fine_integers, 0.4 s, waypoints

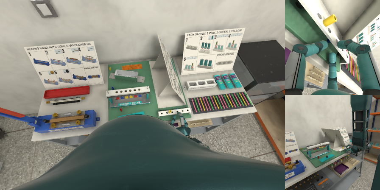R 330 -264 38, 96 -11 -27, 4 -88 48, 26, tips 0 -21 152, 18 11 153, -18 11 153. Base. Head -7 62. Camera 94 -8 823, 47 -6 -88, -12 -99 0
32966,-26448,3778,21976,4601,16092,2585,0,-2126,15237,1845,1065,15258,-1829,1056,15273,0,0,0,-1214,10818

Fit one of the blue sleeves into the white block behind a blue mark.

38256,-27156,3735,21988,4564,16096,2617,0,-2122,15255,1856,1114,15270,-1841,1105,15285,0,1,0,-1212,10818
